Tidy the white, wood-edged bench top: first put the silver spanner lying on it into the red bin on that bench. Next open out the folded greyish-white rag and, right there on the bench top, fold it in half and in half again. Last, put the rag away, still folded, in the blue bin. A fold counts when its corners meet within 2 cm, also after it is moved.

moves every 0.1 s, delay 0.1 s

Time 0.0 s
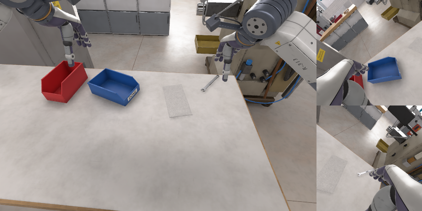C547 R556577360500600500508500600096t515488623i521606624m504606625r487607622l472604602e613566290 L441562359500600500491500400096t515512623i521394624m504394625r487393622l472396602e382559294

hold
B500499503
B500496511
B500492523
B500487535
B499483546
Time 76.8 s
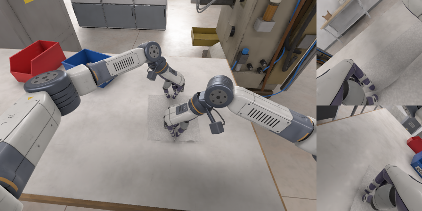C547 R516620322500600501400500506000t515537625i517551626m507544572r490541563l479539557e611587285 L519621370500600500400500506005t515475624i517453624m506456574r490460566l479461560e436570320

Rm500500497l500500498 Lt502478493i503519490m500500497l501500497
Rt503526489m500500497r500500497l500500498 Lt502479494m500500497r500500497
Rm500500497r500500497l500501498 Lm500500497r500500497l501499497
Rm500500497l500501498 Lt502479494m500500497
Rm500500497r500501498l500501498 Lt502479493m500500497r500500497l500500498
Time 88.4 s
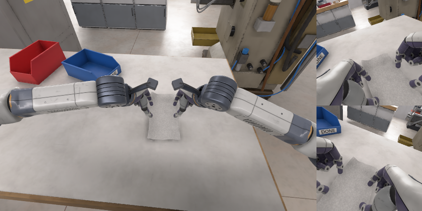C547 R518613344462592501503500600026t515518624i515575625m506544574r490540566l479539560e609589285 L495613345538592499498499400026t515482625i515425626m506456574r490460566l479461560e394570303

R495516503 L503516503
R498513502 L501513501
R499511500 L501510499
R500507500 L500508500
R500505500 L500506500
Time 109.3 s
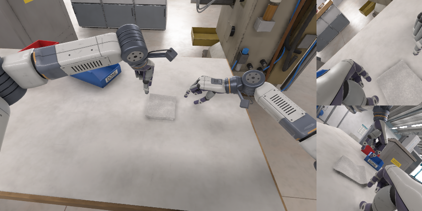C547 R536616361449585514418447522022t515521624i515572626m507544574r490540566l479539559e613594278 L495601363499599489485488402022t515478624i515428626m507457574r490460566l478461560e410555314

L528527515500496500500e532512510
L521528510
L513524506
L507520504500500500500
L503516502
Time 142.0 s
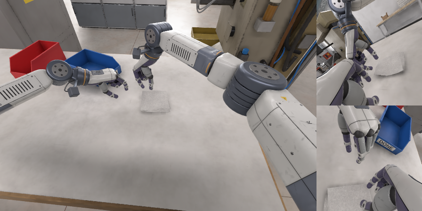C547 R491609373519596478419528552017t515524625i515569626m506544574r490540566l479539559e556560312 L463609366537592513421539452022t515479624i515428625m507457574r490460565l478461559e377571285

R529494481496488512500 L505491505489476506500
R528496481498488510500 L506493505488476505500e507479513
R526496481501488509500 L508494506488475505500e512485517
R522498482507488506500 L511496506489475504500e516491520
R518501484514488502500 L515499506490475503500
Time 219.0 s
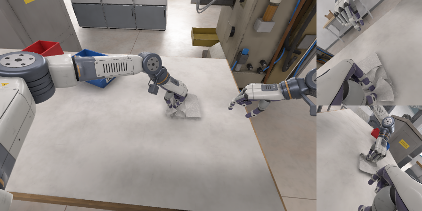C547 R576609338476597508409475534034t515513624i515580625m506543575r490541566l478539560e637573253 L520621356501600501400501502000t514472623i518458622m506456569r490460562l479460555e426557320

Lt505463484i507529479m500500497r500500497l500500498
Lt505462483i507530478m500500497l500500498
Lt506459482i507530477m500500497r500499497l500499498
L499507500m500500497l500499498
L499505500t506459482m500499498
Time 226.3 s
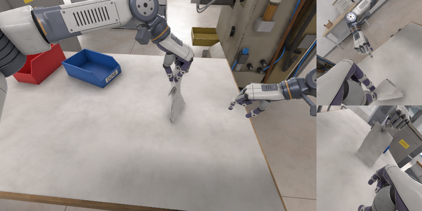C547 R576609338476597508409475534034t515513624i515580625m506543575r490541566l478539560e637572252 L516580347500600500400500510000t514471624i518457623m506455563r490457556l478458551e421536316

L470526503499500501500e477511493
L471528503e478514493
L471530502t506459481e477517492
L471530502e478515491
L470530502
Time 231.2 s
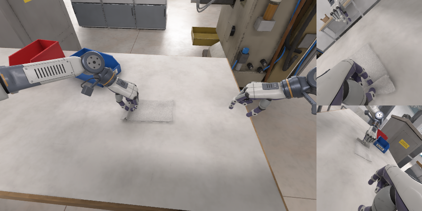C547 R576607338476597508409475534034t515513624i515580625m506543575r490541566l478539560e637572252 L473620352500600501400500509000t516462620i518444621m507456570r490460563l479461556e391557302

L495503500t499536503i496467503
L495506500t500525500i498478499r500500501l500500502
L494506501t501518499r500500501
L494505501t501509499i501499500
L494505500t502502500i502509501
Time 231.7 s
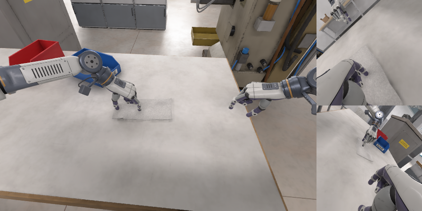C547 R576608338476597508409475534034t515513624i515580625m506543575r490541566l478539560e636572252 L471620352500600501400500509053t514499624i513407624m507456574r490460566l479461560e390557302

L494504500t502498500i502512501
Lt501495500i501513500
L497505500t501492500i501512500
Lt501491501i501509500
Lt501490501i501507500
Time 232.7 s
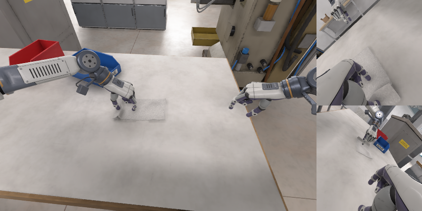C547 R576607338476597508409475534034t515513624i515580625m506543575r490541566l478539560e637572253 L469619352500600501400500509032t515487624i515424625m507456574r490460566l479461560e389557301

Lt501494500
Lt501497500i500498500
Li500497501
L499506500499500499500t501499500
L499507500499500498500i500497501
L499508499499500498500t501500500i500496500
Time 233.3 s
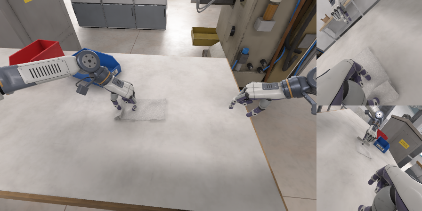C547 R576607338476597508409475534034t515513624i515580625m506543575r490541566l478539560e637572253 L469619352501600501400501509028t515483624i515424625m507456574r490460566l479461560e389557301

Lt501501501
L499509500t501512501i499487500
L497509500t502522501i500478499
L495509500t502525500i500478498
L493510501t502524498i500493499
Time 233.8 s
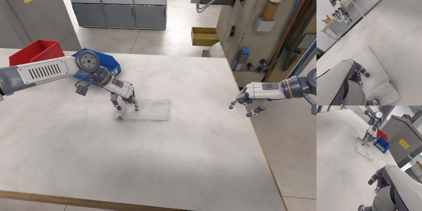C547 R575607338476597508409475534034t515513624i515580625m506543575r490541566l478539560e636572253 L469619352502600501400502509040t514488625i515408626m507456574r490460566l479461560e388557301

L493509501t503516497i500503501
L493508500499500498500i500506501
L494507500t501500500i500505501
L494507500t500483503i500514502m500500498r500500498l500500498
L494507501t500470504i501524502m500500497r500500497
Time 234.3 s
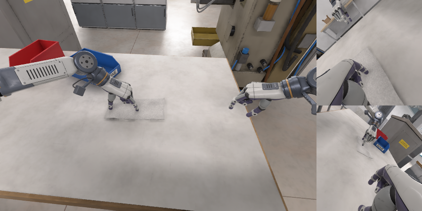C547 R576607338476597508409475534034t515513624i515580625m506543575r490541566l478539560e636572253 L467620352502600501400502509068t515512623i515403625m507456574r490460566l479461560e387558300

L495507501t501466503i502527501m500500497l501500497
L495509500t502473501i502519499m500500497r500500497
L496510500t502478498i501514496m500500497r500500497l501499497
L497510500t503481496m500500497r500500497
Lt503488497i500501498m500500497r500500497l500500498
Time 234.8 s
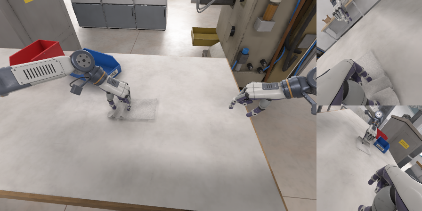C547 R576607338476597508409475534034t515513624i515580625m506543575r490541566l478539560e637572253 L465619353502600501400501508028t513487626i516432626m507456569r490460562l479461556e387558299

Lt503491498i500502500m500500497r500500497l500500498
Lt502497500i499500501m500500497l500500498
Lt502499501i499499501m500499498r499499499l500499499
Lm500500501r499498501l500499500
Lt502499501m500500503r500499502l500500502
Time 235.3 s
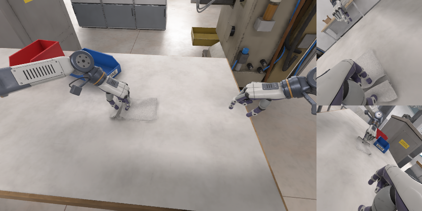C547 R576607338476597508409475534034t515513624i515580625m506543575r490541566l478539560e637572253 L465620353502600501400502509016t513476623i516435624m507456565r490460558l479460553e387558299

Lt502500501m500501504r500500503l500500503
R499500501t500493500i500508500 L499507500t502501501i500497501m500500502l500500502
R498500501 L499504500t501508501i499490501m500501503r500500502l501501502
R494498502t500494500 L499498500t501516501i499482501m500500505r500500503l501502503
R488496503 L498490500t502518501i500482500m500500505
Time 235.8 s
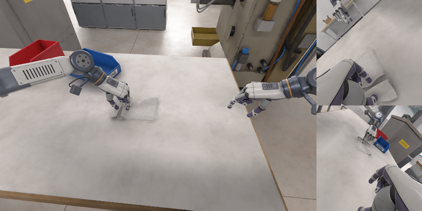C547 R575607338476597508409475534041t515508624i515586625m506543575r490541566l478539560e637572253 L465619353502600501400502509018t514476624i515430625m507457569r490459561l478460556e386558299

R478494503500501500500 L496481502499499499500t501516500i500488500r500500502l500500502
R468493503499504500500 L494477503499496499500t500507500r500500502
R461494504497509500500 L493480503498489499500t500502500l500500501e492489493
R458496507496514501500 L493487503497482498500t500499500r500501501l500500501
R456499508495519502500 L493492503496476497500r500501501
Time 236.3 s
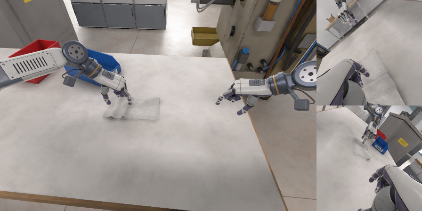C547 R563605339477597508412476540045t515506624i515588625m506543575r490541566l478539560e634573258 L463611353503600499400503502046t515495625i515412626m507457574r490459565l479461559e384555296

R457500508494522502500 L494497502495473497500
R458501508493524502500 L494498502495472497500
R459501509493524502500 L495499502495472497500
R458501509493524502500 L495499502495471496500e490490486
R458501509493524502500 L494499502495470496500
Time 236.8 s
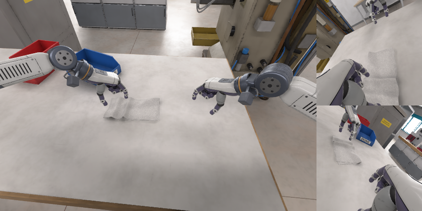C547 R541605344477597506434480572045t515506624i515588625m506543575r490541566l478539560e629575269 L460609354510599494411506456045t515494624i515412626m507457574r490460566l479461560e378553289

R458500509493524502500e470507536 L494498502495470497500
R459501509493525502500e465507537 L495498501495471497500
R459500509494525502500e460507537 L495499501495471497500
R459501509494524502500 L494499502495471497500
R460501509493523502500 L494498502495472497500
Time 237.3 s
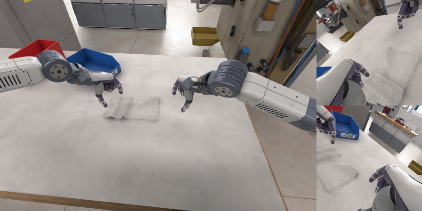C547 R519605348475597504471489595045t515506624i515588625m506543575r490541566l478539560e612578288 L458608355520598493446505416045t515494624i515412626m507457574r490460566l479461560e374548284

R461501508493522502500 L495499502495472497500
R468501506495519501500 L496499501496477497500
R477501504497514501500 L498499501497483498500
R487501503498508500500 L499500500498490499500
R495500501499503500500
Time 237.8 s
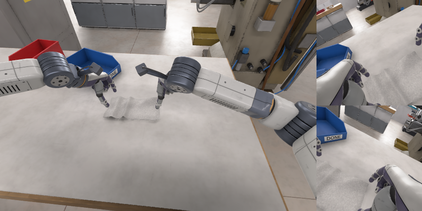C547 R501605352474596503507499600045t515506624i515588625m506543575r490541566l478539560e590580301 L455607356527596496487499401045t515494624i515412626m507457574r490460566l479461560e374547283

hold
L500500500
hold
R500502500 L499501500
R499506500 L499504500501500500500
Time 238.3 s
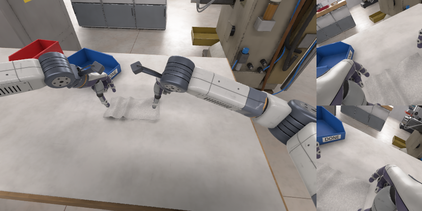C547 R499605352474596503509500600045t515506624i515588625m506543575r490541566l478539560e587580302 L455607356527596496490499401045t515494624i515412626m507457574r490460566l479461560e374547283

R498511500 L497509500501499500500
R497517500 L496514500502499500500e498502498
R497520500501500500500 L495517500502499501500
R497520500 L495517500
R498517500 L496516500501500500500
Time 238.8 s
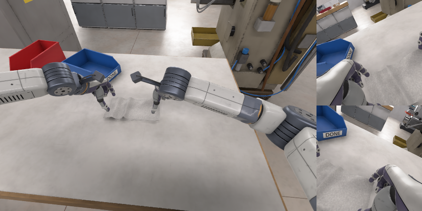C547 R498613352474596503509499600045t515506624i515588625m506543575r490541566l478539560e587584301 L453614356527596499491501400045t515494624i515412626m507457574r490460566l479461560e374549283

R498513501 L498513501501500500500
R499511500 L499510500
R500509500e502503499 L500508500
R501507500e502501500 L500507500
R500505500e502501500 L500505500
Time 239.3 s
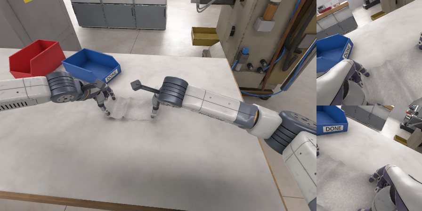C547 R498619352474596504509499600045t515506624i515588625m506543575r490541566l478539560e587587300 L453619356527596500491502400046t515495624i515412626m507457574r490460566l479461560e374552283

L500505500t500496500i500503500
Lt501490500i501509500m500500498r500500498l500499498
R500502501 Lt501484499i501514499m500500497r500500497l501500497
Lt500486499i501510499m500500497r500500497l501499497
Lt499489499i500506499m500500497r500500497l501499497
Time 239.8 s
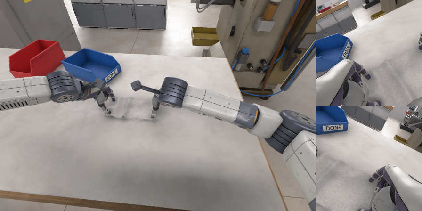C547 R498619353474596504509499600045t515506624i515588625m506543575r490541566l478539560e587587301 L453619357527596499491502400032t517486624i516423625m507457571r490460564l479461557e374552283

Lt498493500i500503500m500500497r500500497
Lt498496500m500500497r500500497l500500498
Lt498498500i500501500r500499498
Ri499499501 Lr500499500
Lm500500501l500500501
Rt499499500 Li499499500m500500503r499500502l500500502
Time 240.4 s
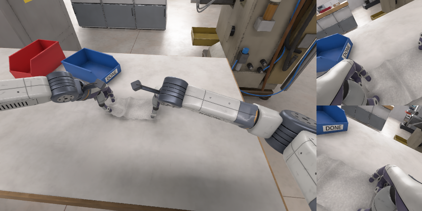C547 R498619353474596504509499600045t515506624i515588625m506543575r490541566l478539560e587587300 L453619357527596499491502400023t517479624i516427625m507457567r490459560l479460554e374552283

R500503501499500500500 Lt498500501r499500502l500500502
R502503501t500503500 Lm500500503r500500502l500501502
R505503500t500508500i500495500m500500498r500500498l501500499 Lr500500502
R508503500t501513500i501490500m500500497r500500497l501500497 Ll501500502
R509503500t500512500i501490500m500500497r500500497 Lm500500501
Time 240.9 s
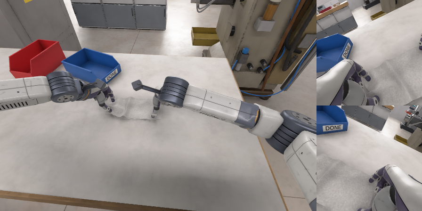C547 R498619353473596503509499600042t515508624i515587626m506544574r490541566l479539559e588587300 L453619357527596500491502400023t517479624i515426625m507457571r490459563l478461557e374552283

R508503500m500500497r500500497l501500497 Lr500500501
R508503500t499505499i500495499m500500497r500500497
R508503500t499504499i499496499m500500497r500500497l500500498 Lm500500501
R508503500t499502500m500500497r500501498
Rm500500499l500501499
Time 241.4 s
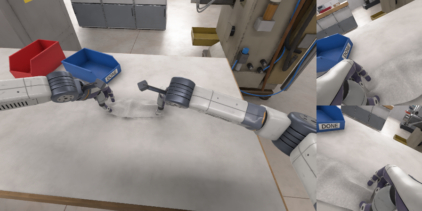C547 R502619352473596503509499600023t516521624i516576625m506544569r490540561l479539555e591587299 L453619357527596499491502400023t517479624i515426625m507457572r490459564l479460558e374552283

Rm500500501r500501501l500501501
Rm500500502r500500502
Rm500500502r500500502l500500502
Rm500500502r500499502l500499502
R501501501m500500502 L499502501
R501499501m500500502r500500502 L499500501
R500494501l500500501 L500495500
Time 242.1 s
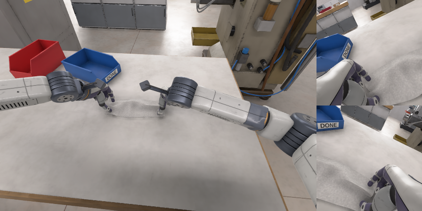C547 R504619352473596503509499600022t516522624i515575625m506544571r490540563l478539557e592587298 L453619357527596499491502400023t517479624i515426625m507457573r490459564l479460558e374552283

R499488500m500500501 L500489500e499494498
R498482499t500499500m500500501 L502482499r500500501e499491498
R497478499t500497500i500501500m500500502r500499501l501500501 L504477498t500502500i500499501m500500501l500501501e499490498
R495475499t500496500r500500502 L507474498r500500501e501490500
R494475499r500500502l500500501 L508473499t500502500i500499500r500500501
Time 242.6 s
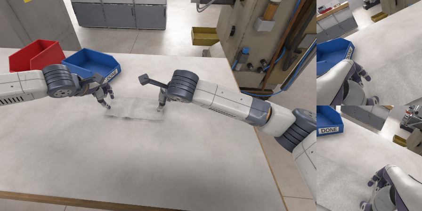C547 R503613352474596503509499600023t515521624i515575625m506543573r490541564l479539558e592584299 L454612356527596500491502400024t515480624i515425625m507457573r490460565l479461559e373549282

R494479499m500500501 L507477499
R496485499 L505484499t500501500
R498493500 L503492499
hold
R500500500
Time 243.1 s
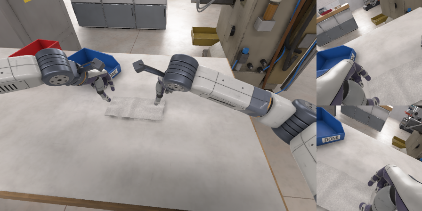C547 R501603351474596503509499600026t515518624i515576625m506543574r490541566l478539559e589579302 L456602355527596500491502400026t515482624i515424625m507457574r490460566l479461559e374545283

hold
Rt500496500i500504500 Lt500504500i500497500
R500500499500497500500t500494500i500506500 L500500501500503501500t500506500i500494500
R499500499501493499500e505496499 L501500504501507501500
R499500497501486498500 L503500507501514502500
R498499495501480496500 L504500509502520503500
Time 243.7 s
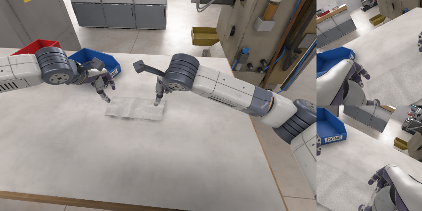C547 R500603351474597502505499600034t515513624i515581625m506543574r490541566l478539559e590579302 L457602356526597499487503401034t515487624i515419625m507457574r490460566l479461559e374545283

R498499493502475496500 L505500511502525504500
R497499492502473496500 L506500512502527505500
R497499492502473496500 L506500512502528505500
R497499492502473495500 L506500512503528505500
R497500493502473495500e505491500 L506500511503528504500e513503517
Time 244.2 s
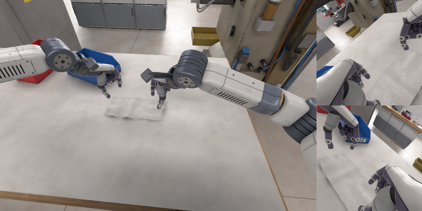C547 R499603347482598495462497593035t515512624i515581625m506543574r490541566l478539559e594576300 L459602361517598492446503416035t515488624i515419625m507457574r490460566l479461559e378545288

R496500493502472495500 L507501511502528504500
R492501494504473495500 L509503509501527503500
R488504495507475494500 L513506507500526502500
R482508498510476494500 L517509504499525501500
R477511500513477494500 L522511502498523500500
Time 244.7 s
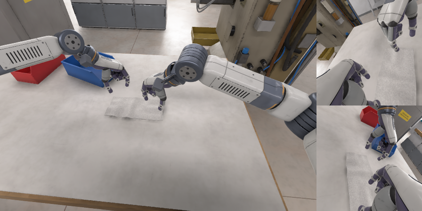C547 R496603344495600497423498564035t515512624i515581625m506543574r490541566l478539559e594573302 L463604366506599489413500451035t515488624i515419625m507457574r490460566l479461559e387549299

R474513501515478494500 L524512500497523500500e529509523
R474513502516478493500 L525512500497522500500e532510524
R475512502515478494500 L525512500497522499500e534509523
R477512501514480494500 L524513500497521499500
R482510501512484496500 L518510500498516499500
